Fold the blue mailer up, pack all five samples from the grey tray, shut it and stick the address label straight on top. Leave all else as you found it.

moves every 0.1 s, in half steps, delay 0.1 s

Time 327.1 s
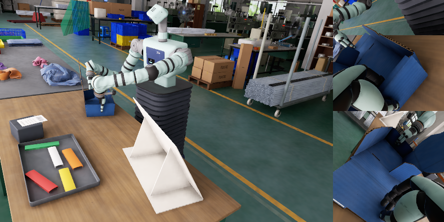C524 R380662671502599489517489402004t509533603i518550605m504550606e424649740 L420657584504599484527483405004t510471604i517455604m504455604e488593588

R534510515500510500500t507490503
R524508510499506498500t508489503
Rt509488503
Rt509488503
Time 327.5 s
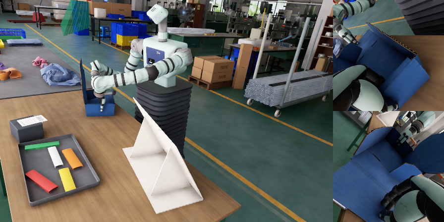C524 R386662674501599488510488401005t510532603i518550605m504550606e431651744 L419657584504599484527483405004t509471604i517455604m503454604e488593588

Rt509488503 Lt504464479i499523487m501511494
Rt509487503
Rt510487503
R505510504503500498500 Lm498509496
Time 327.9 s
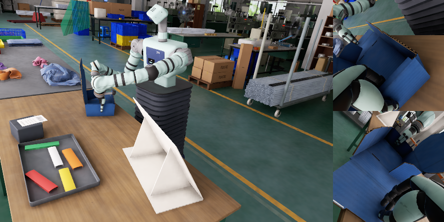C524 R386662674501599488510488401005t512531604i518550605m504550606e431651745 L419657584504599484527483405004t510471604i517455604m506454604e488593588

R505510502509498500500t509486503
R508510502512500500500
R514510504512502500500t507486503e504502495 Lt504464479m501511494
R519510505510504501500t507486503
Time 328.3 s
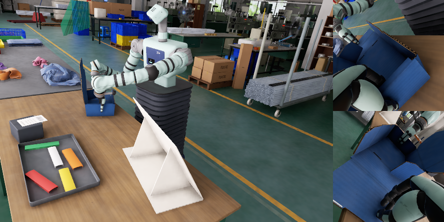C524 R386662674501600495511495401006t514530604i518550605m504550606e428650745 L419657584504599484527483405004t510471604i517455605m503454604e488593588

R525512509509506500500t506486503
R524512510506506499500t505486502 Lt505464479m497509495
hold
hold
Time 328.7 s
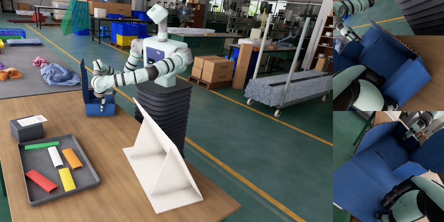C524 R390662674500600500508500400008t514529605i518550605m504550606e429650745 L419657584504599484527484405004t510470604i518455605m505454604e488593588

Rt505487502 Lm500511494
Rt504487502
Rt504488502 Lt503480492i499512494m501506497
Rm500501500 Lt499500500i500501500m499500500
Rt503488502 Lt500501500i500499500m499499500
Lt500501500i501499500m499498500
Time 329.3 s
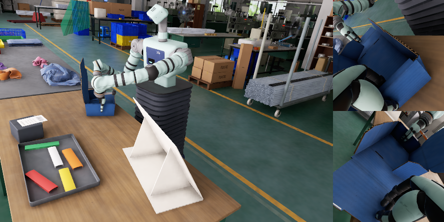C524 R390662674500600500508500400008t514528605i518549605m504549605e430650745 L419657584504599484526483405005t510471604i517454605m504453604e488593588

Lt500501500i500498500m500498500
Rt503488502 Lt500502500i500498500m500497500
Rt502488502 Lt501508500i500491500m500491500
Rt502489502 Lt502512500i500483499m501485500
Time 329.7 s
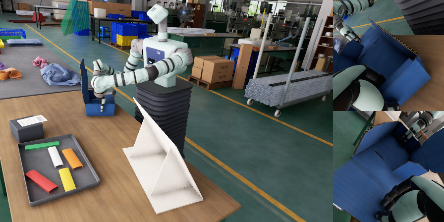C524 R390662674500600501507501400009t514528605i518549605m504550605e430650745 L420657584504599484526483405010t510473604i518451605m503450605e488593589

Lt502513500i500481499m501485500
Rt502489502 Lt502509500i500489500m501491500
Ri501501500
Rt501489502 Li500501501m500499501
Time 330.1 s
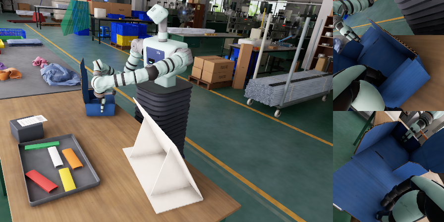C524 R390662674500600501507501400009t514528605i518549605m504550605e430650745 L420657584504599484526483405039t512486604i518434605m504435605e488593588

L501496502
Rt501490502 L501494502
Ri499500500 L499484503
R503512505500500500500 L499464503
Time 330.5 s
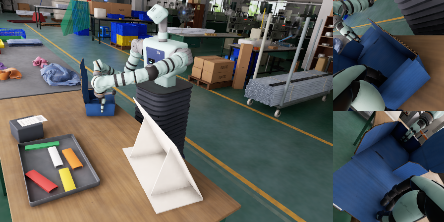C524 R390662674500600501507501400009t513528605i518550605m504550605e430650746 L420657584504599484526483405041t512488604i518434605m504434606e488593588

L505444504500498500500
L512426505503494501500
L520428512508488502500
Rm500499500 L531448522515478506500
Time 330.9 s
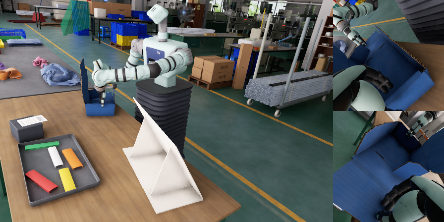C524 R390662674500600501508501400009t513528605i517550605m504550605e430650746 L420645585504599484528484406041t512488604i518434606m504434606e492587584

L537462530519472505500
Rt501491502 L540468535520470507500
L540476539518470508500
L539480545516468507500
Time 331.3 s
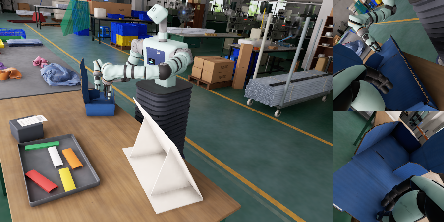C524 R390662674500600501508501400009t513528605i517550605m504549605e430650746 L428636591501600496547496412041t512488604i518434606m504434606e507587575

Rt501491501m500501500 L537484550516468507500
L538490555515468510500
Rt501492501 L532494549512472509500
L525494536510480506500
